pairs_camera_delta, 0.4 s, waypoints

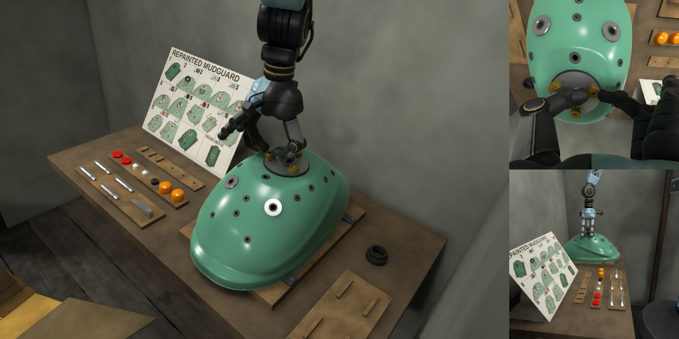R 34 -38 787, -7 82 57, -76 -42 50, 13, tips 0 -21 158, 30 118 163, 0 16 159, -30 117 163. Base. Camera 626, 7 -82 -57

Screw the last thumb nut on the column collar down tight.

position x=+0 y=+2 z=+1 rotation rx=-3.5 ry=+41.7 rz=+29.0 grip=-13 thumb thumb_x=+0 thumb_y=+3 thumb_z=-1 index index_x=+0 index_y=-3 index_z=+1 middle middle_x=+0 middle_y=-4 middle_z=-1 ring ring_x=+0 ring_y=+1 ring_z=+0 | base forward=+0 left=+0 turn_left=+0.0
